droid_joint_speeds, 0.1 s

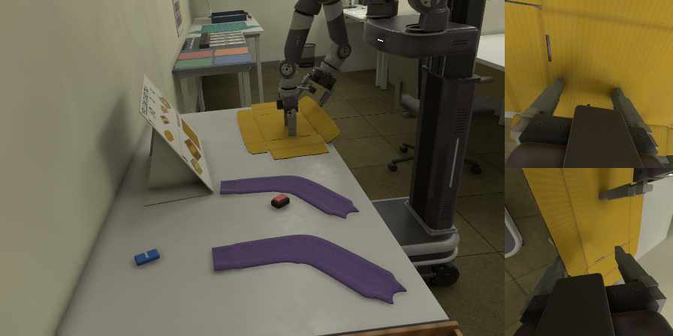R joints -30 37 57 101 20 -49 -81, 370 -76 65, 57 3 -82, 82 3 57, 94. L joints -16 66 20 75 0 19 15, 471 73 15, 1 0 -100, -1 -100 0, 94. Torso joints 777. Base. Camera 673 1447 556, -3 -89 -45, -99 8 -8

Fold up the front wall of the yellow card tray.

[0.01, -0.07, -0.06, 0.05, 0.07, 0.02, -0.10, 0.00, 0.00, 0.00, 0.00, 0.00, 0.00, 0.00, 0.00, 0.00, 0.000, 0.000, 0.000, 0.00]
